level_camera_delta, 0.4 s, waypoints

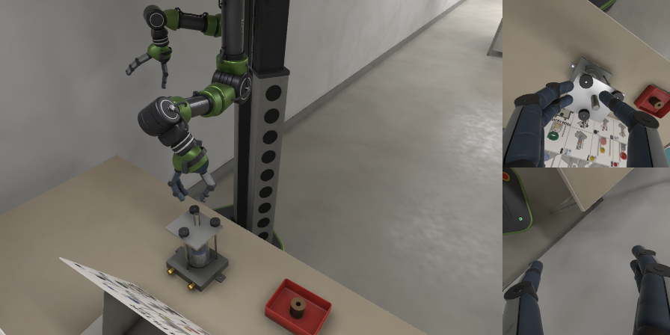R -391 610 1399, -48 85 -20, -79 -52 -33, 126, tips 0 -75 146, 12 74 147, -12 74 147. L -131 654 753, 0 100 -1, 97 0 -22, 37, tips 0 27 145, 12 -26 147, -12 -27 147. Base. Camera 882, 2 59 80, 100 -4 0

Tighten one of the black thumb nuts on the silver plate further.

R500500500500500500500i500500500m500500500 L500546504500497500501t500500500i500500500m500500500 B500500500
